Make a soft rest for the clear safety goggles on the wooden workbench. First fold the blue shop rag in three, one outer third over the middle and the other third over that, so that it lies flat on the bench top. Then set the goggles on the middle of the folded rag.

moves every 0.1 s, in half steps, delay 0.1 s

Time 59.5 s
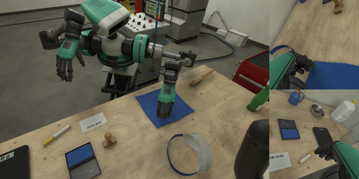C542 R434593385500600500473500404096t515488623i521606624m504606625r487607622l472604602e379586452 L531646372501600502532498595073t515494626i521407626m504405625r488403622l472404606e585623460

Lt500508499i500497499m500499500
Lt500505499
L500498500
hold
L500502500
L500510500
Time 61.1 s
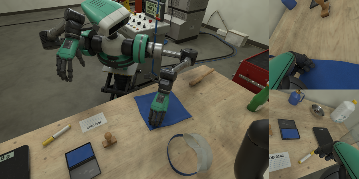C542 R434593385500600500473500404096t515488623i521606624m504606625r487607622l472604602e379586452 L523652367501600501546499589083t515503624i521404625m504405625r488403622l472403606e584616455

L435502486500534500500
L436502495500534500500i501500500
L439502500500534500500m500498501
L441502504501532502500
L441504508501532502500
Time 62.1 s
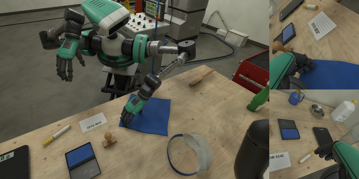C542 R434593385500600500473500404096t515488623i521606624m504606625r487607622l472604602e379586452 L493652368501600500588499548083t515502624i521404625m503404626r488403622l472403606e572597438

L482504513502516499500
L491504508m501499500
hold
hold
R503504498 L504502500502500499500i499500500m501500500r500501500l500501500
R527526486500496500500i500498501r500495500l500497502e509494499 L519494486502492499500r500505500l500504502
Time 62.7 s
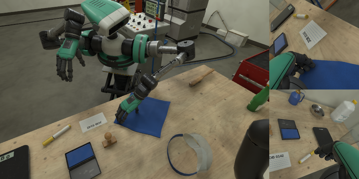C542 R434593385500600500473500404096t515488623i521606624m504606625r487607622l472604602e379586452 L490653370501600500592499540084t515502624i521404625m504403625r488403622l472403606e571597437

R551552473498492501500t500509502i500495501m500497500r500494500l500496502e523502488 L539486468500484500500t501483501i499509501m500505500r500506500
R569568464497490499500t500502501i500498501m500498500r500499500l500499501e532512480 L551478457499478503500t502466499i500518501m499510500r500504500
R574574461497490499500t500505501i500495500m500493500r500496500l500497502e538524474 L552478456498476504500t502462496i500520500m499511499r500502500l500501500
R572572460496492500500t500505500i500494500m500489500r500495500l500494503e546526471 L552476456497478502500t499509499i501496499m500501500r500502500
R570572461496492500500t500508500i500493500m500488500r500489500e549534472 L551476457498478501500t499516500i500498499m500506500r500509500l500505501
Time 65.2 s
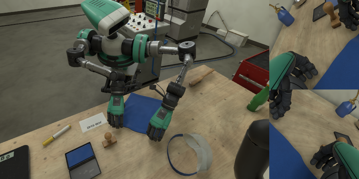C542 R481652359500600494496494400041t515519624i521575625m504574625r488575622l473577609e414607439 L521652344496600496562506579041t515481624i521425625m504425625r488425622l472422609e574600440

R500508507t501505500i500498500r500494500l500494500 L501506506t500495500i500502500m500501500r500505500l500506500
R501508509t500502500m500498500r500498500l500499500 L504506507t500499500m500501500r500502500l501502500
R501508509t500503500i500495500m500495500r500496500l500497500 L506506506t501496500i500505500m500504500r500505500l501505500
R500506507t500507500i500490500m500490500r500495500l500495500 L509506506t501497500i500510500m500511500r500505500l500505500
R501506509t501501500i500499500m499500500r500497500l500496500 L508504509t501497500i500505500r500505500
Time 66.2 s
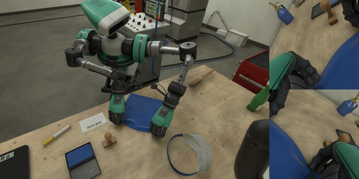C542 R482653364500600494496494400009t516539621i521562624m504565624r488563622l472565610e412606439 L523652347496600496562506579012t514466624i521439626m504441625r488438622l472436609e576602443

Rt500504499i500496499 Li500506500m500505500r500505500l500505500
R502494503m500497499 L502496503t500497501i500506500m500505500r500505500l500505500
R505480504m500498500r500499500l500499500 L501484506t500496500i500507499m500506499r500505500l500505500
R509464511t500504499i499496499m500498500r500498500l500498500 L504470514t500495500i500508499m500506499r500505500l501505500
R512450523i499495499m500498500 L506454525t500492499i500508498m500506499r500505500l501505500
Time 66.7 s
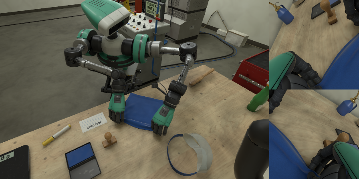C542 R482651365500600494496494400004t517543621i521560624m504562624r488560622l472562609e411604439 L524651348496600496562506579001t515463625i521446626m504448626r488447622l472445609e578603445

R517452539 L512452538t500493498i500504498m500503498r500506500l500505500
R522460550t500505499m500498500r500499500l500499500 L517460550t501486495i499508497m500505497l500504500
R522482557i500495499r500499500l500499500 L522478557t501479493i498512496m500507497
R521504560t500506498m500498499r500498500l500498500 L521500560t501478492i498513495
R517524553i500493498m500497499 L517520553m501507497
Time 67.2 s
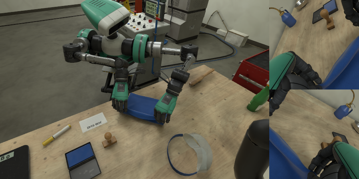C542 R486642374500600494496494400003t516543621i520560624m504560624r488558622l472560609e410599440 L528642358496600495561506579000t515462625i521447626m504449626r488453622l472451609e582609452

R512536542t500506498 L513536544
R507532526r500499500 L509534530
R503518512t500507498l500499500
Ri500493498
R500500500m500498500r500499500
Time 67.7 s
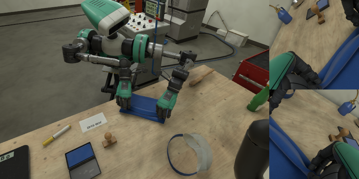C542 R489648384500600494496494400002t516543622i521559625m504559624r488556622l472558609e409601440 L531648367496600495562506579000t515462625i520447626m504449627r488453622l472451609e585622459

Rt500507497i500492498m500497500l500499500
Lt502479492
Rt500500499i500498499m500502500r500504500l500504500 Lt501488495i500505498m500500498r499493501l498494501
Rt499487502i500508500m500510501r500509500l500511500 Lt500505499i501490500m500489499r499483501l498484501
Rt499479503i500515501m500515501r500513500l500516500 Lt500517499i501482500m500475501r499476500l499477501
Rt499480503i500514501m500513501l500510500 Lt500520500i500480499m500479500r500483500l502479499
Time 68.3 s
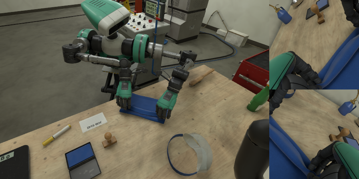C542 R489648383500600494496494400007t516540622i521560625m504562625r488559622l472562610e409601440 L531648367496600496562506579001t515462625i521445626m504446626r487446623l471445610e585622459

Rt499488501r500511500l501509500 Lt500515500m500488499r501491499
Rt500495500 Lt500506500i500495500r501494499
Lt500501500i500499500
hold
hold
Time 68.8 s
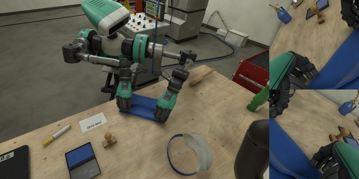C542 R489648383500600494496494400040t515520625i521574626m504574626r488575622l473576610e409601440 L531648367496600496562506579040t515481625i521426625m504426625r488425621l473424609e585622459

R500496500t500499500i500501500m500501500r500501500l500501500 L500498500t500502500i500498500m500498500r500498500l500498500
R498484501t500498500i500502500m500502500r500502500l500502500 L500484500
R499468503t500500499i500500499m500500499r500500499l500500499 L501468502t500500499i501500500m500501500r500501500l500499500
R501452506r500499500 L503450508t500499500i500501500m500501500r500501500l500501500
R505444516i500499500r500497500 L507442519t500498500i500502500m500502500r500502500
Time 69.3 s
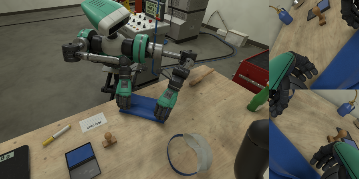C542 R489644384500600494496494400041t515519624i521575625m504575625r488575621l473577609e409599440 L531644367496600496562506579042t515481624i521425625m504425625r488425621l473422609e585621459

R512452546503498501500t500506500i500498500m501499500r500494500l500495500 L516454549502500499500t500495500i500502500r500505500l500506500
R522472576504498500500t500501501i500499501r500499500l500500501e503462512 L525472578505498497500t500499500i500501500m499500500r500501500l500501500e505554539
R526494595507498500500t500504500i500498500m500499500r500497500l500496500e505468511 L533494598507498496500m500501500e501568547
R524512598t500498500i500501500r500503500l500502500e506472510 L535508598t500502500m500501500e496574554
R519532583506500501500t500498500e508488505 L529532581505500497500m501500500r500499500e490572551
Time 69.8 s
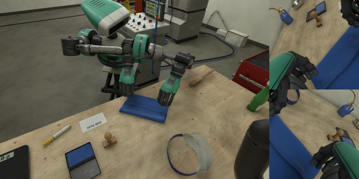C542 R494637399500600497497497400036t515523624i521573625m504574625r488571622l473574609e410592442 L537636383498600498561503579038t515479624i521427625m504426625r488426621l472424609e586630465

R515546561504500500500i500501500 L520550558
R512552535 L512556535503500498500
R509550518 L507552519
R500484493500500500500 L503500501500500500500
L501498502
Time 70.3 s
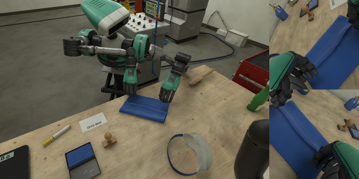C542 R497646410501600499497499400039t515520624i521574625m504574625r488574622l473576609e412592442 L540642392499600499561501579039t515480624i521427625m505426625r488426621l472424609e584642473

hold
hold
hold
hold
Le507480507
Le512466516
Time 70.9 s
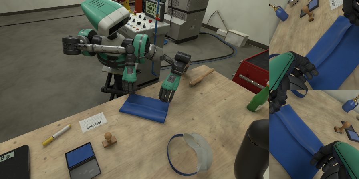C542 R496642409501600499497499400039t515520624i521574625m504574625r488574622l473576609e411591443 L540642393499600499561502579039t515480624i521427625m505426625r488426621l472424609e584641474

Le513462520
Le511468521
Le510468520
Le509470518
Le508470516
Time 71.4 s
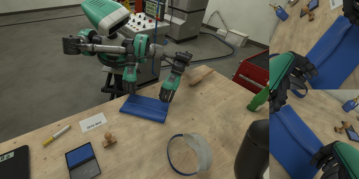C542 R496643409501600499497499400039t515520624i521574625m504574625r488574622l473576609e411590443 L540642393499600499561501579039t515480624i521427625m505426625r488426621l472424609e587632479

hold
hold
hold
hold
R508518505501500502500 L510522505502500499500
R511536507501498502500 L519544507
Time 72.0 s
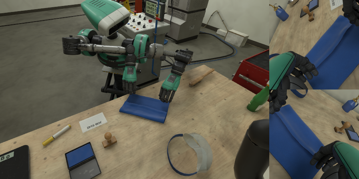C542 R496642409501600499497499400039t515520624i521574625m504574625r488574622l473576609e411590443 L540642393499600499561502579039t515480624i521427625m505426625r488426621l472424609e588630480

R511544507501498502500 L516550507e497510530
R504538502 L507542503e498500520
R498530501 L501528502e500498514
R497520499t500503500i500498500m500498500r500497500l500497500 L498518501t500497500i500503500m499503500r500503500l500503500e498504504
R501508497i500499500m500500501r500496500l500496500 L496506498i500501500m499501500r500506500l500506500
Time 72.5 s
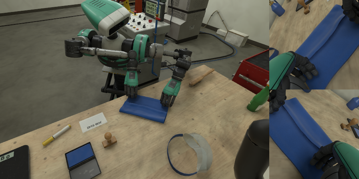C542 R498652410499600500498500400039t515520624i521574625m504574625r488574622l473576609e413594441 L543652394500600500561500579039t515480624i521427625m505426625r488426621l472424609e587631485

R501504494t500508499i500497500m500499500r500495500l500495500 L497504495t501493499i500504500m500502500r500506500
R500502493t500504500i500496500m500496500 L496504493t500497500i500504500m500504500r500503500
R498502489t500503500i500493500m500493500r500495500l500495500 L495504492t500497500i500505500m500507500r500505500l500505500
R498502489t500502500i500496500m500496500r500495500l500495500 L493504493t499498501i500505500m500504501r500505500l500505500
R498502489t500506500i500494500m500494500r500495500l500495500 L493504493t500494500i500504500m500505500r500505500l500505500
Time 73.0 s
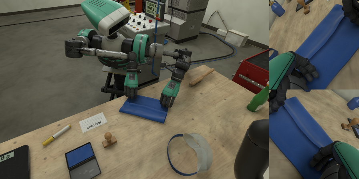C542 R498652409500600499498499400027t515526624i521568625m504569625r488568622l473570609e414594441 L541653392499600499561501579027t515475624i521433625m504433625r488433622l472431609e587631484

R499502491t500508500r500495500l500495500 L494504494t500491500i500504500m500504500r500505500l500505500
R499502491t500503500i500496500m500496500r500495500l500495500 L493504493t500495500i500503501m500504501r500505500l500505500
R499502491t500503500i500496500m500496500r500495500l500495500 L495504492t500496500i500503501m500503501r500505500l500506500
R498502489t500503500i500497500m500497501r500495500l500495500 L495504492t500496500i500503501m500503501r500505500l500506500
Ri500497500m500497501r500495500l500495500 Lt500495500i500504501m500504501r500505500l500506500
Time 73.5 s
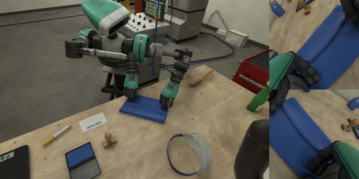C542 R498652406500600499498499400012t515533624i521559625m504560624r488559622l472561609e414595441 L540653390500600499561501579010t515467625i521443625m504442625r488442622l472441609e588630482

R500500496t500504500i500497501m500497501r500495500l500495500 L498502497t500495500i500504500m500504501r500505500l501506500
R499490494t500504500m500496501r500495500l500495500 L498492497t500494500i500505500m500504501r500505500l501506500
R498476489t500505500i500496500m500496500r500495500l500495500 L496478493t500492499i500506499m500505500r500505500l500506500
R497458480t500506500i500494500m500495500r500495500l500495500 L492460484t499491499i500507499m500506500r500505500
R496448472t500507499i500493499m500494499r500495500l500495500 L488450472t499493499i500507498m500507499r500504500
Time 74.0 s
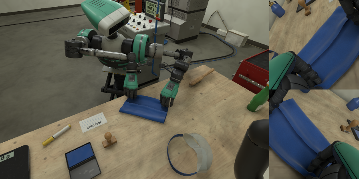C542 R497651405499600499498499400004t515536625i521556626m504555626r488552622l472554609e413594441 L539651389500600499561501579003t516465626i521447626m504446626r487449622l472449610e588630480

R490452457t500509499i500492498 L483454458t500489497i500506498m500503498
R483466447t500506498i499494498m500496499 L480468449t500481494i499509497m501505497
R478488438t500513496i499493497m500497498 L479488440t501475492i498511496m501506497
R477506437t501519493i498489496m501495497 L481506439t502478492i499509496
R481524446t502524492i499487496m501494497 L483522447
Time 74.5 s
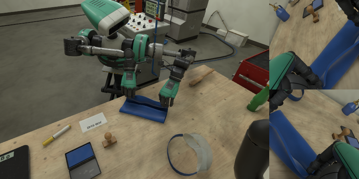C542 R494641394499600500498500400001t515536626i521553626m504552626r488547622l472549609e413592442 L535642379500600500561500579000t515461626i521453625m504448626r487453622l472451609e587622467

R486530459t502523492 L487530461
R493522478 L492522479
Ri497488495
hold
Rt502524492
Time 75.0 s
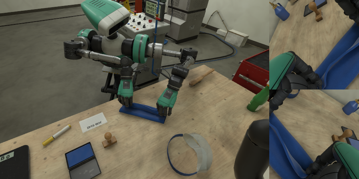C542 R491646385500600500498500400000t515537626i522551626m504552626r488547622l472549609e412596441 L532647370500600500561500579000t516459625i522452625m504448627r487453622l472451609e586618461

hold
hold
hold
hold
hold
L500500500
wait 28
Lt502482493
hold
hold
hold
hold
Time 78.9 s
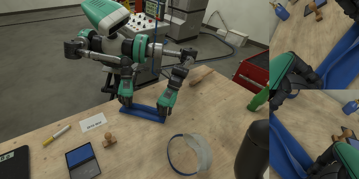C542 R491646385500600499498499400000t514537626i520551626m504552626r488547622l472549609e412596441 L532647370500600499561501579000t515458625i522451625m504447627r487453622l472451609e586618461

hold
Rt503523492l500501500 L497500492i498509496m500504497l500499500
R500498500t502519494i500491497m500495498r500501500l500502500 L495496484t503488496i498507498m500503498r500499500l500498500
R498484501t502507497i501501499m500502499r500508500l500508500 L494484483t502500499i499498500m500495500r500492500l499492501
R498468501t501505498m500501499r500506500l499505500 L495466489t501503500i500498500m500497500r500494500l501495500
